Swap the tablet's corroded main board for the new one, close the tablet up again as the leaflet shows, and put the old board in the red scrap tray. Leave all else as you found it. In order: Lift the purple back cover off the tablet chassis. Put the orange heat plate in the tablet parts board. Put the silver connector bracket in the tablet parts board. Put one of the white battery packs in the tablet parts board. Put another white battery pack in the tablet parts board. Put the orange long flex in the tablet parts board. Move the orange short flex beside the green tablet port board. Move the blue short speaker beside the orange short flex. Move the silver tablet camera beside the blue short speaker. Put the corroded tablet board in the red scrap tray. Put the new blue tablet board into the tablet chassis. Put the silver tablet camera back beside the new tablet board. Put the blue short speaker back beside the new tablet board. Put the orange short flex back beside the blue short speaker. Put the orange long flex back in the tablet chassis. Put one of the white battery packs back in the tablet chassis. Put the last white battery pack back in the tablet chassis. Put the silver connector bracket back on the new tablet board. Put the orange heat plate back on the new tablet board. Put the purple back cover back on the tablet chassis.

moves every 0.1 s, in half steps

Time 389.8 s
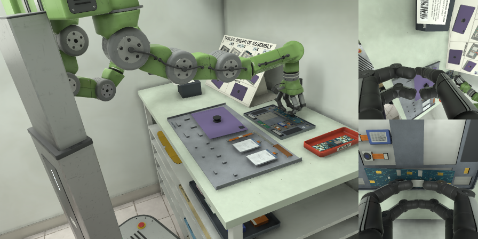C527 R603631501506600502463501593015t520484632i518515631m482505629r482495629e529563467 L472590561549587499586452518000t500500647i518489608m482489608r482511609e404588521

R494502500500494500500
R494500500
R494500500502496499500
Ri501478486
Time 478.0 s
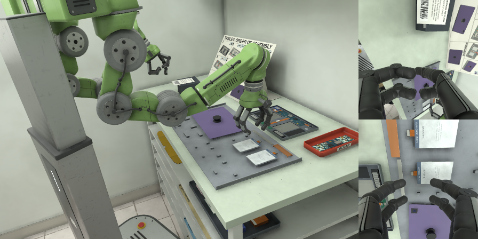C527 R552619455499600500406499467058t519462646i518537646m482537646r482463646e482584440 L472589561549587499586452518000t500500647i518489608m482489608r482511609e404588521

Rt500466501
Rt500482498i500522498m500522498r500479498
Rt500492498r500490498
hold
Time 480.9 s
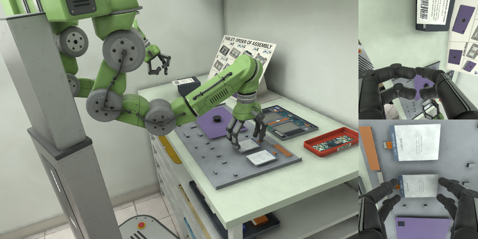C527 R544625446500600500405500468074t519455647i518545647m482545647r482455647e473589437 L472590561549587499586452518000t500500647i518489608m482489608r482511609e404588521

R497506499
R497504499
R499504498
hold
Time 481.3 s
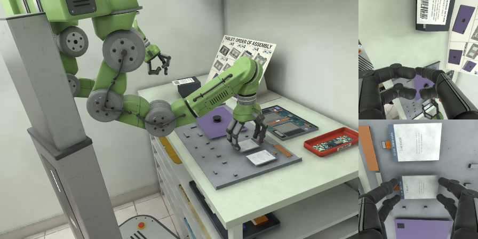C527 R544627446500600499405500467074t519455647i518545647m482545647r482455647e473590437 L472590561549587499586452518000t500500647i518489608m482489608r482511609e404588521

R497502499
R496502501
hold
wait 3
R499500498
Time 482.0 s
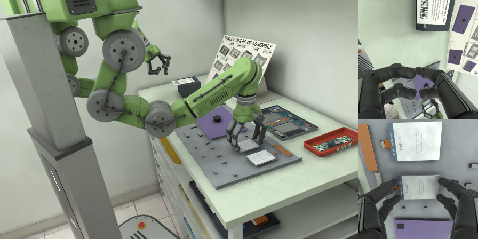C527 R544627447500600499405500468074t519455647i518545647m482545647r482455647e473590437 L472590561549587499586452518000t500500647i518489608m482489608r482511609e404588521

R499502498
R499502498
R499502498
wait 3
Rt500506500i500494500m500494500r500505500
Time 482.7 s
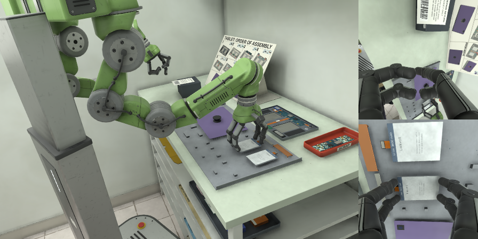C527 R544628446500600499405500468075t519455647i518546647m482546647r482455647e473591437 L472590561549587499586452518000t500500647i518489608m482489608r482511609e404588521

Rt500511500i500489500m500489500r500511500
Rt500508500i500488500m500488500r500499500
Rt500497500i500488500m500488500r500498500
Rt500503499i500494499m500494499r500507499
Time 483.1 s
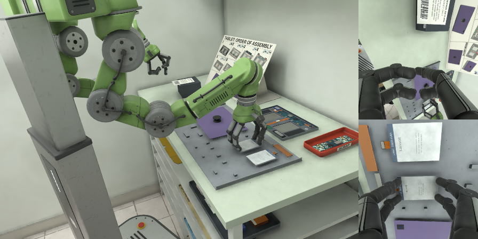C527 R544627446500600500405500468063t519461647i518540647m482540647r482457647e473591437 L472589561549587499586452518000t500500647i518489608m482489608r482511609e404588521

Rt500512498i500484497m500484497r500519497
Rt500521496i500475494m500475494r500530494
Rt500521496i500472494m500472494r500531494
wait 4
R497498499
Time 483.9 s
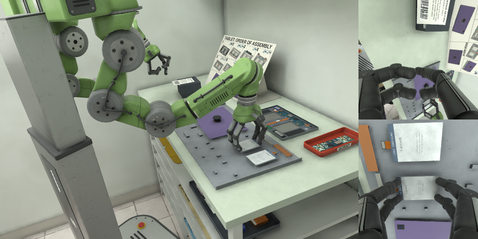C527 R544627446500600499405500468063t519461646i518540647m482540647r482458646e473591437 L472590561549587499586452518000t500500647i518489608m482489608r482511609e404588521

R497492499
R498480501
R502470506
R514474521
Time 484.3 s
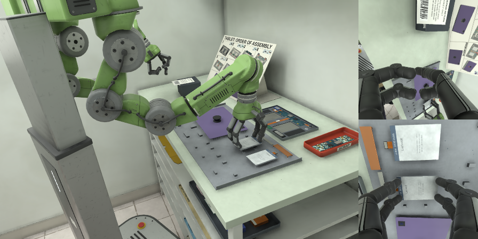C527 R544624447500600499405500468063t519461646i518540647m482541647r482459646e473588437 L472590561549587499586452518000t500500647i518489608m482489608r482511609e404588521

R526484537
R533494550
R535500555
R536500557501502497500
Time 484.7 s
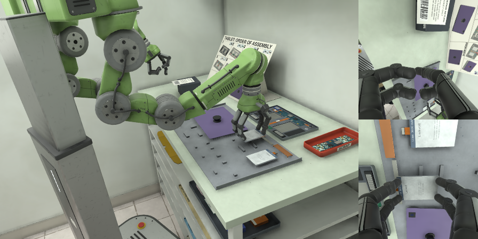C527 R551623456499600499405499468063t519461646i518541647m482541647r482459646e481587440 L472590561549587499586452518000t500500647i518489608m482489608r482511609e404588521

R535498555
R534498554
R535498555
R535498555
